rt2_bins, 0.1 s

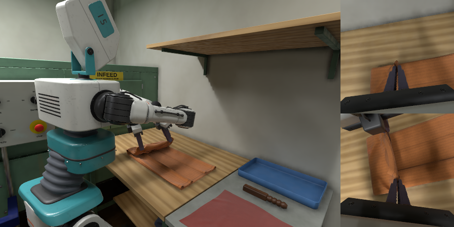R 372 -27 840, 31 0 -95, -55 -82 -18, 5. L 584 -75 838, 46 -11 -88, -24 -97 0, 6. Base. Camera -335 -715 1257, 80 56 -21, 58 -82 3

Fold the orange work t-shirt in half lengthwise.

0 128 133 128 127 128 131 255 129 135 128 128 128 132 255 128 128 125
